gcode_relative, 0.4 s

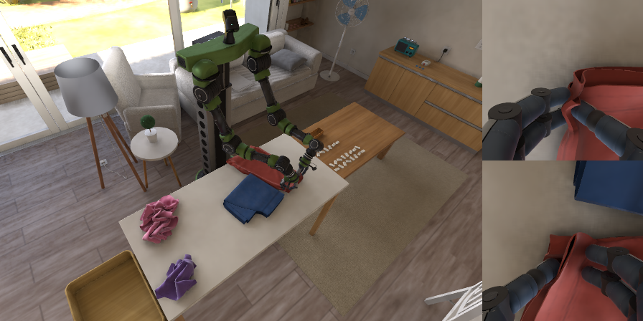R 642 -81 802, 1 7 -100, -91 -41 -4, 21, tips 0 -11 146, 12 30 146, -12 25 147. L 634 64 818, 0 0 -100, -12 -99 0, 0, tips 0 16 143, 12 -2 146, -12 0 146. Base. Camera 1020 -1048 2140, -42 51 -75, 73 68 5

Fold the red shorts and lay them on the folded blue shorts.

T1 G91 G1 X0.0 Y0.0 Z0.0 A0.0 B0.0 C0.0 S14.3
T1 M100 (thumb) 0.0 5.5 0.2
T1 M100 (middle) 0.0 1.3 0.2
